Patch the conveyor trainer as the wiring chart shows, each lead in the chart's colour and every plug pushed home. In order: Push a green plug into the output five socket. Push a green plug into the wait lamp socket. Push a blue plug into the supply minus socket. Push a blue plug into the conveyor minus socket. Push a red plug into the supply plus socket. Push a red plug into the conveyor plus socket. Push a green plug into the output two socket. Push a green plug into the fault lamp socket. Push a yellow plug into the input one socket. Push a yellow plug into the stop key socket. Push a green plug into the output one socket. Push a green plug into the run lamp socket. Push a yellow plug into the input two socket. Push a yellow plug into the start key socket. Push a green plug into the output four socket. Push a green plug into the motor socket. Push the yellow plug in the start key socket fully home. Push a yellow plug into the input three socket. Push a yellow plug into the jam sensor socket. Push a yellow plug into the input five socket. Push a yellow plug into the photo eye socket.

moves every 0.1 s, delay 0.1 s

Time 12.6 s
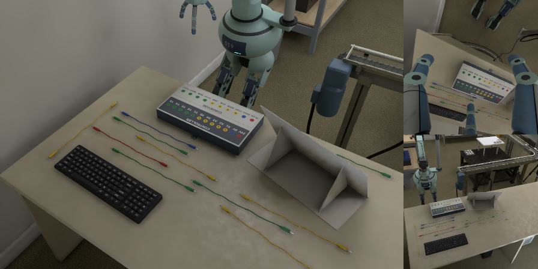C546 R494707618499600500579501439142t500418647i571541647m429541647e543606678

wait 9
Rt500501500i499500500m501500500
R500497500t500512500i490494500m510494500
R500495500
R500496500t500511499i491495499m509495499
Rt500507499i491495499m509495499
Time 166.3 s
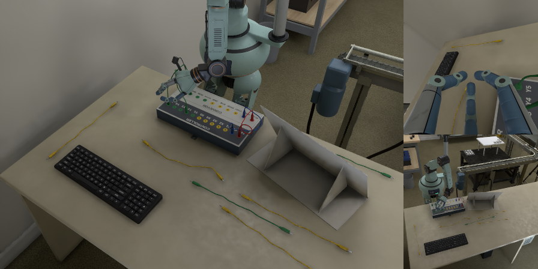C546 R459742537409542496534579551017t500484647i514508647m486509647e517635556

R496506480497514522500
R496507481491519514500
R494507480487521506500
R493507479485521500500
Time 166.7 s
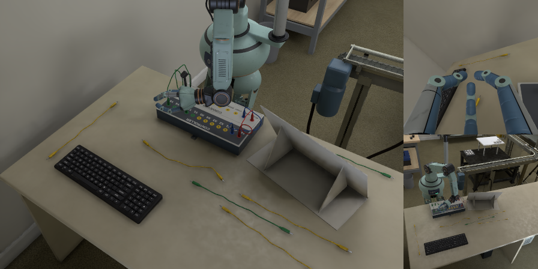C546 R457743529402518513522588542017t500484647i514508647m486509647e519650547

R493508479483521497500
R493510480482521495500
R493512481483521494500
R493514482484520492500
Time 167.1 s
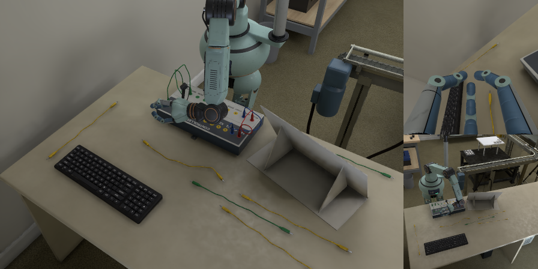C546 R454747521412527538533594510017t500484647i514508647m486509647e515659545

R493517483483520491500
R493520484483520490500
R493524486484520490500
R493528487484519489500
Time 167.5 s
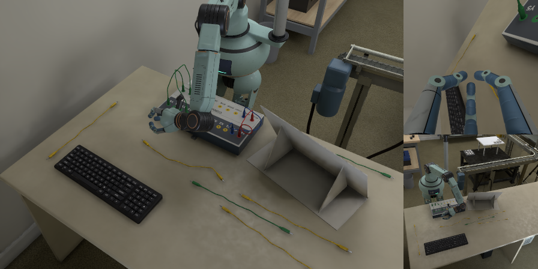C546 R452755514431548553542587476017t500484647i514508647m486509647e509668544

R494531487484518488500
R494531488486515490500
R494529490490511493500
R496523492494505496500
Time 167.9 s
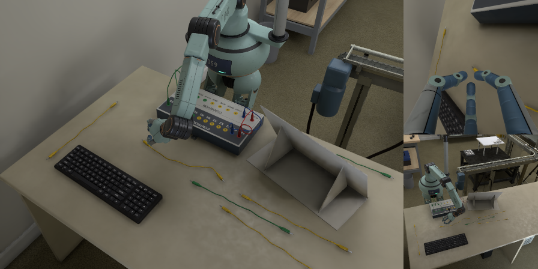C546 R450768509455570556544572446017t500484647i514508647m486509647e501681545

R498515494
R500507497
R500503499
hold
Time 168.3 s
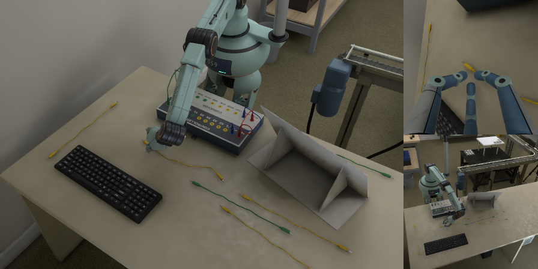C546 R449775506460574554544567440017t500484647i514508647m486509647e500690545

hold
R497503503500498500500
R495507507500495500500
R493510510500493500500
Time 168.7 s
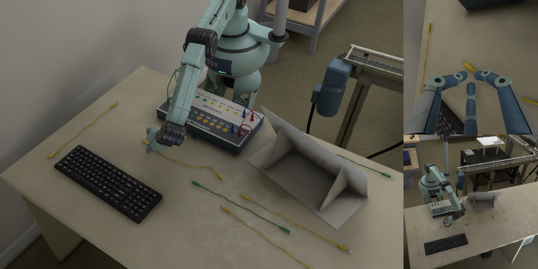C546 R448776507460574553545567441017t500484647i514508647m486509647e500690545

R491512511500493500500
R491511510
R492510509
R495510505
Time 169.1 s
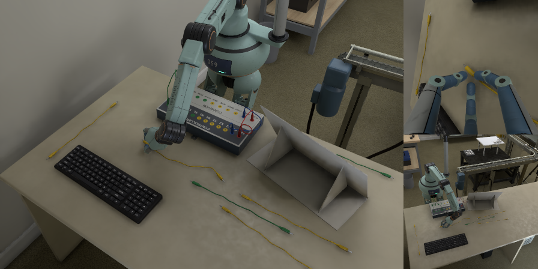C546 R445781511455574550550567445017t500484647i514508647m486509647e498685546

R498510502
R500511500
R501512500i500501500
R500513501
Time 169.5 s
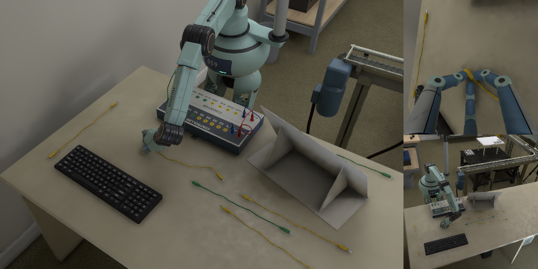C546 R444785512455574550549567445014t500484647i514505646m487505646e497688546

R499513502i501505502m498506502
R499512503i500510503m497507504
Ri500512503m497512504
Ri501514504m497514505
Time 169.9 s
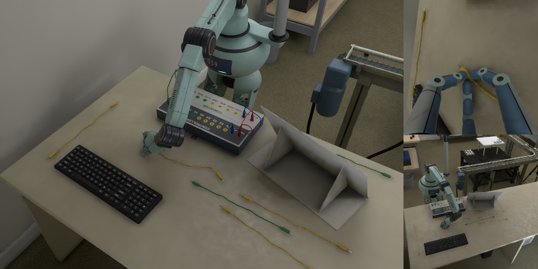C546 R444786511455574550549567445014t500483647i514498644m487499643e498691546

Rt500502499i501516504m497516505
Ri486501496m514501496
Ri479497488m520497488
hold
R498509503m515497490
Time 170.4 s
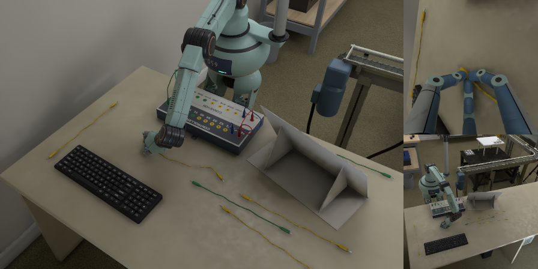C546 R444787511454574550549568445008t500481647i510497642m493498641e498691546

Rm516498489
Rm517498489
hold
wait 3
R505497504500498499500
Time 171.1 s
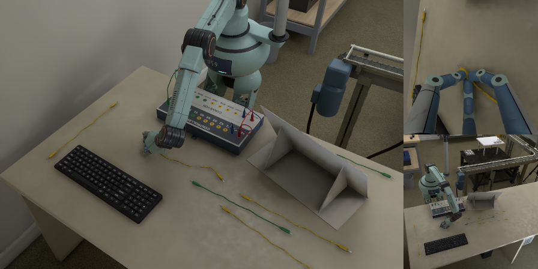C546 R444787512454573550549568445008t500481647i510497642m493498641e498692546

R511487504502495499500
R515480503507487499500
R516481502512480500500
R515486501515476500500
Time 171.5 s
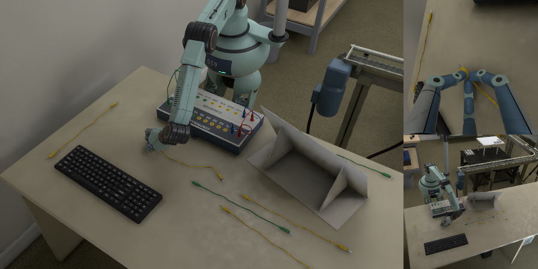C546 R449781513448570549556571458007t500482647i510498642m494499641e502680544

R515489501516475500500
R514491502515476501500t500501500i482497489
R514492502516477501500
R513493502517477500500
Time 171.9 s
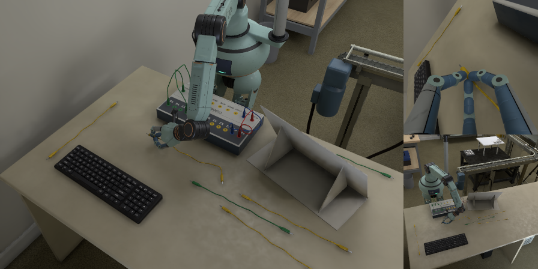C546 R454776513432560542564577493007t500482647i510498642m494499641e509675543

R513494502517477500500
R512494502517477500500
R512495503517477500500
R512495503517477501500
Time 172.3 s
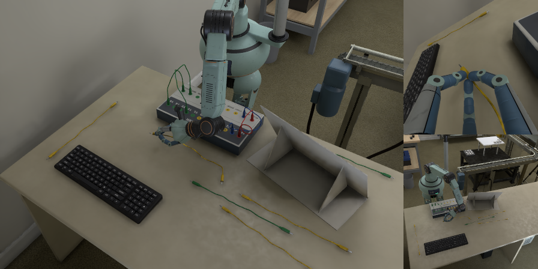C546 R459773514418550528557572539007t500482647i510498642m494498641e517669542

R512495502517477501500
R511495502517478500500
R511494503518478500500
R511495503518478500500
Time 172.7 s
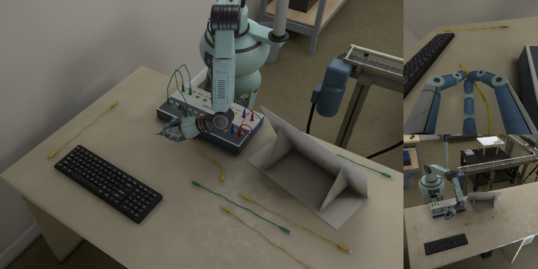C546 R464771514411545513540560569007t500482647i510498642m494498641e521665543

R511495503518477501500
R511496503517478501500
R511496503517478500500
R511495503518477500500
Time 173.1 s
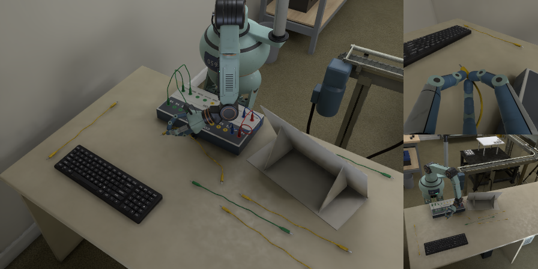C546 R469768515410543494512538592007t500482647i510498642m494498641e524660544

R510494503517478501500
R511495503517477501500
R511495503517477501500
R511495503517477502500
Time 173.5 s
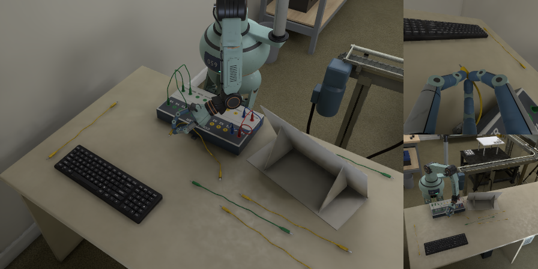C546 R474766515415546475478512597007t500482647i510498642m494498641e525653546

R511494503516476502500
R511494503516476502500
R510494503514478502500
R506497502509486501500
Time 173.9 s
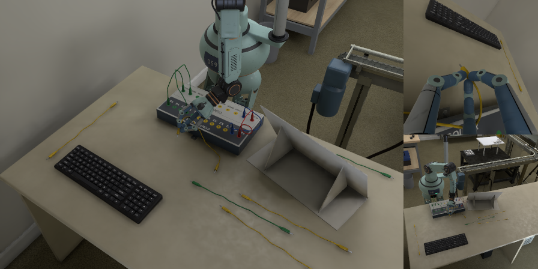C546 R479764516425551458445488583007t500482647i510498642m494498640e523646549

hold
R500500500
hold
R501499500501499500500
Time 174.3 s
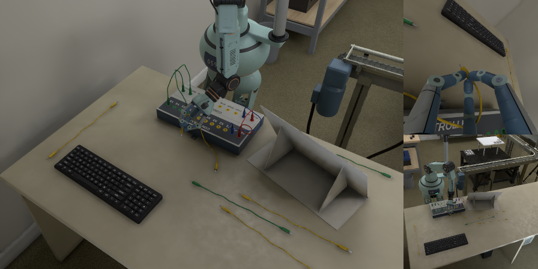C546 R481763517430554453436481574007t500482647i510498642m494498640e522643550

R505498501505490501500
R509495502510480502500
R511493503513475503500
R511493503513474503500
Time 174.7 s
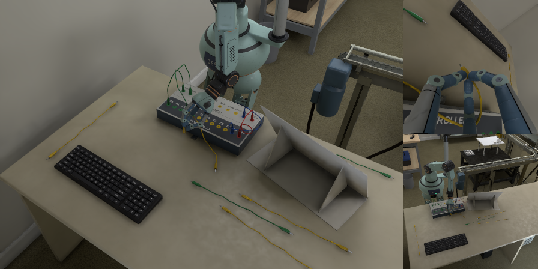C546 R483762517436557448426474562007t500482647i510498642m494498640e520641552

R512494503511474504500
R512493503510474505500
R513493503509473505500
R512493503508473506500
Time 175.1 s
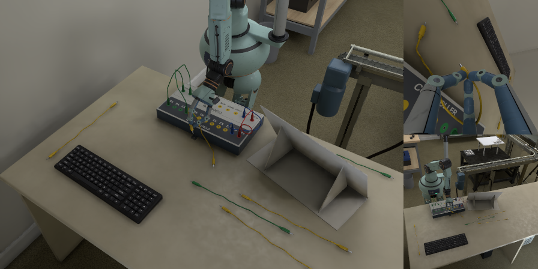C546 R489759518454563437411460524007t500482647i510498642m494498640e515634557

R512493503507472507500
R513492503506472507500
R513493503505473507500
R512493502504473508500
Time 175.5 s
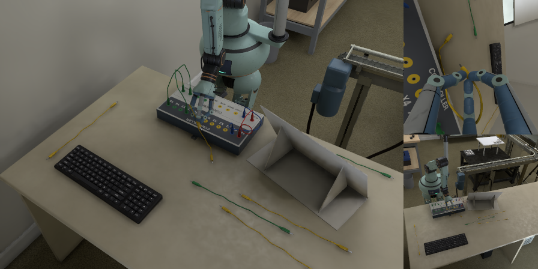C546 R496756519477567429417449478007t500482647i510498642m494498640e507627564

R512493502503472509500
R513493502501472509500
R513493502500473509500
R513493502500473510500
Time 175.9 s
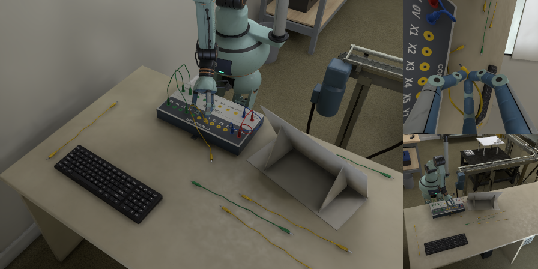C546 R502753520495568427437441450007t500482647i510498642m494498640e504625567

R513494502499473510500
R514494502498473510500
R514494501497473510500
R515495501496474510500
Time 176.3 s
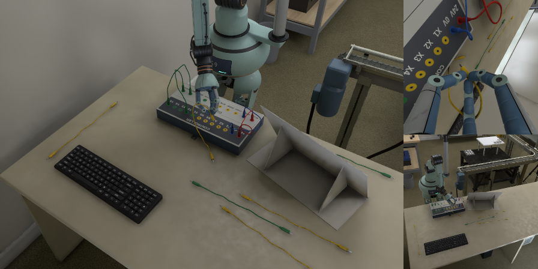C546 R509750522516568428476432431007t500482647i510498642m494498640e500622572

R516497502496473511500
R517499502496473510500
R516504501496474510500
R515510500496474510500
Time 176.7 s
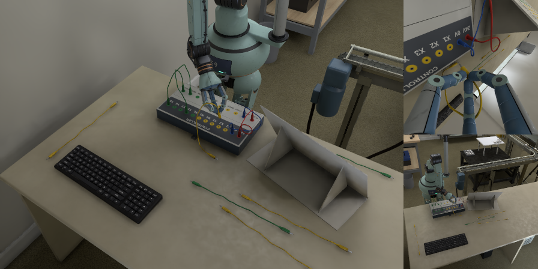C546 R517749522533567434516427433007t500482647i510498642m494498640e499622572

R511515500497478507500
R507518500498483505500
R505518500500491503500
R504516500501497501500
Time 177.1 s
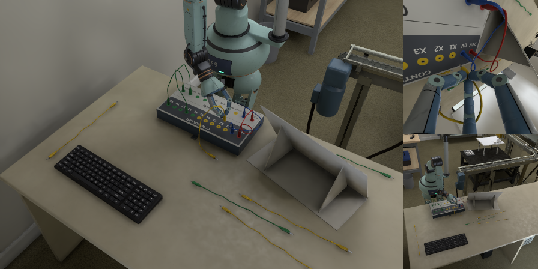C546 R521756523544569442542428445007t500482647i510498642m494498640e497628567

R503511500
hold
hold
hold
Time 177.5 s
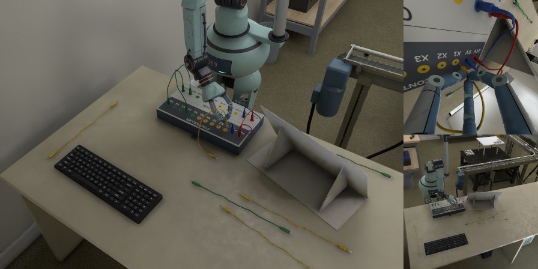C546 R522760523544570444543428445007t500482647i510498642m494498640e497630565

R500500500500500501500
R500501500501500502500
R500503499502500504500
R500504498503500506500
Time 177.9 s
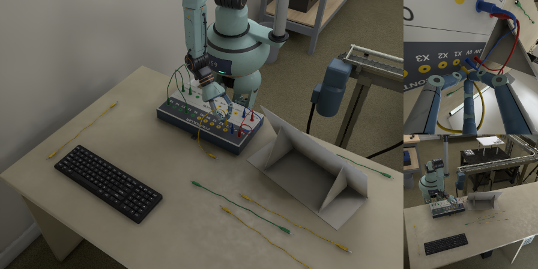C546 R522760523542572444545430444007t500482647i510498642m494498640e498630565

R500504498503500505500
R500503499
R500504500
R500504500
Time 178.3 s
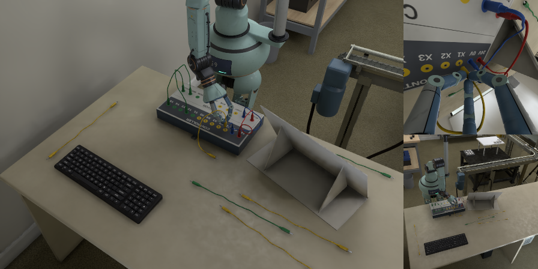C546 R522762522539575446548434442007t500482647i510498642m494498640e500629565

R500503500
R500503501
R500504501
R500500500
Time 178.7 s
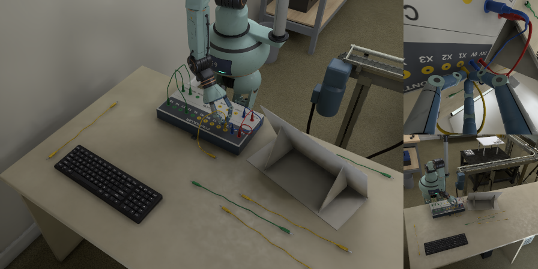C546 R522763522539575446548434442006t500482647i510499642m494499641e500630564

hold
hold
hold
hold
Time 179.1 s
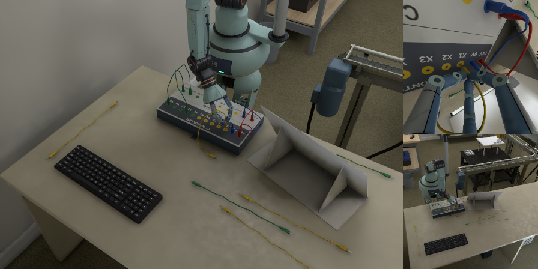C546 R522763522539575446548434442006t500483647i510499642m494499641e500630564

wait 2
R501499500
R501497500
R500498501497500499500
R499500501493500497500
R499502501494500497500
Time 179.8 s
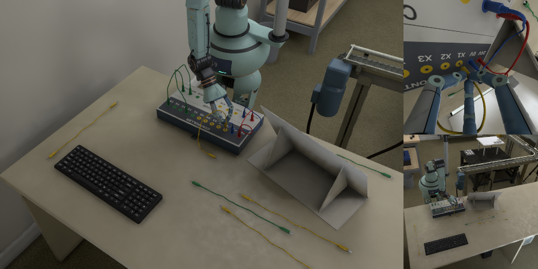C546 R522762522540573444547432444006t500483647i510499642m494499641e498632564

R499503500497500499500
R500503500
R501504500
R500504501
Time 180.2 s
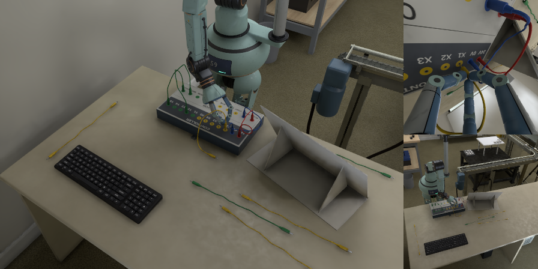C546 R522763522541570441546428447006t500483647i510499642m494499641e497634563

R500504501
R500504500
R500505500
R500500500
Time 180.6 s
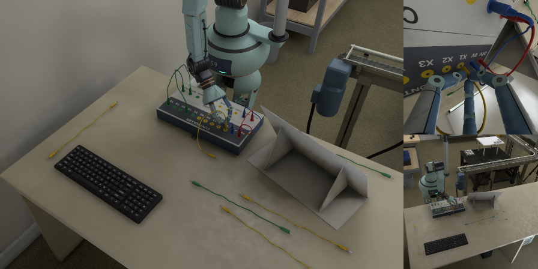C546 R522765523541570441546428447006t500483647i510499642m494499641e496635562

hold
hold
hold
hold
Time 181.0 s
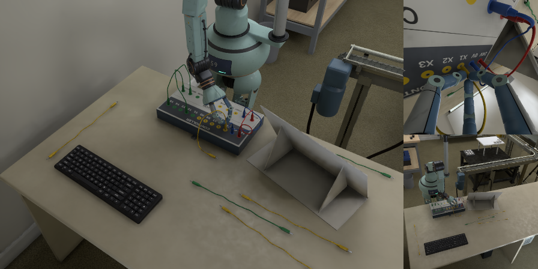C546 R522764522541570441546429447007t500482647i510498642m494499640e497635562

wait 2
R500501500
R499503500
R499505500
R499506500
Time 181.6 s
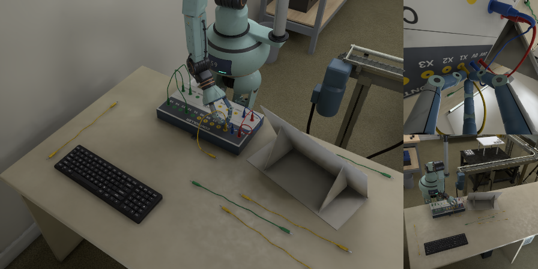C546 R522765522541570441546428447006t500482647i510499642m494499641e496635562

R499507500
R500508501
R500509501
R500510501i482493488
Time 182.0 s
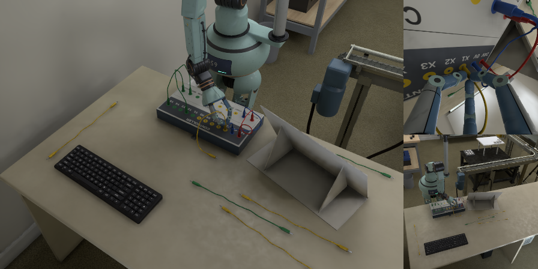C546 R522766522541569441546428448006t500483647i510501643m494501641e496637562

hold
R500506501m516493489
R500506500
hold
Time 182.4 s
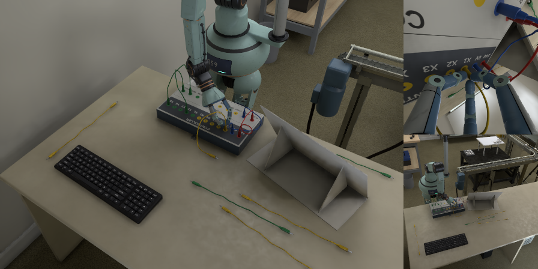C546 R521767523541569440546428448006t500483647i510502643m494502641e495638561

Rt500501500i490497495m508497496
R500504500i505507505m490507507
R500502500i506508505m488509508
R500500499i506508505m487509507
R500498499i504505502m495504502
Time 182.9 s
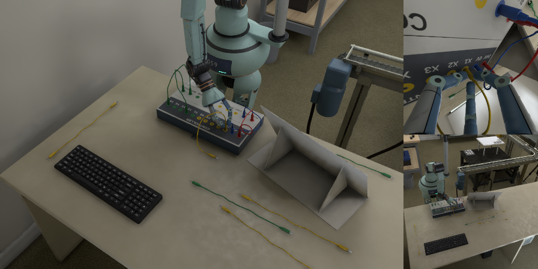C546 R521768523541570441546428447016t500484647i514508647m486508647e495638561

R500497500i500500499m501499499
R500496501i499497499
R498493503i498497499m503498499
R496491506
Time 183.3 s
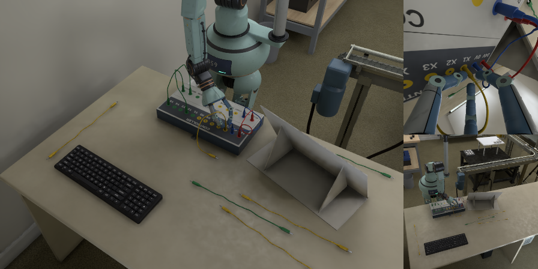C546 R521766523541570441546428447019t500484647i515509647m484509648e496637562

R493486510m501499499
R491479513
R492477509498498502500
R494479501495495504500
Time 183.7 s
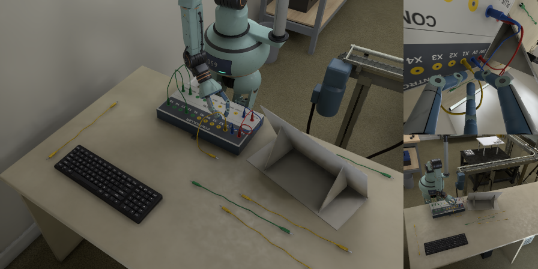C546 R518757528541569441547428449016t500484647i514508647m486508646e494628569

R495479495492489508500
R495479494489484512500
R494481494487482515500
R493483493486482515500
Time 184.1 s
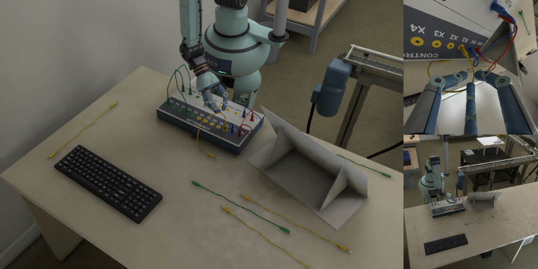C546 R516749526542567439564431467016t500484647i514508647m486508646e495623574

R492487491486482515500
R491490489486482516500
R490493489486482516500
R490494489487482516500
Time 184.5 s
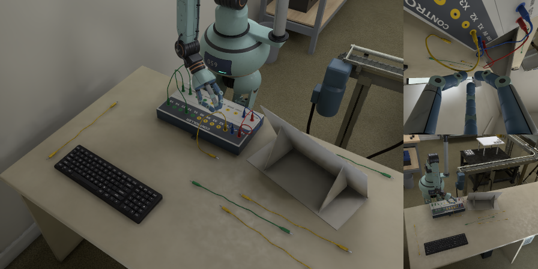C546 R512744522543565437584446501016t500484647i514508647m486508646e495619577

R490496490487482516500
R490498489487482516500
R491499489488482515500
R491500489487482516500
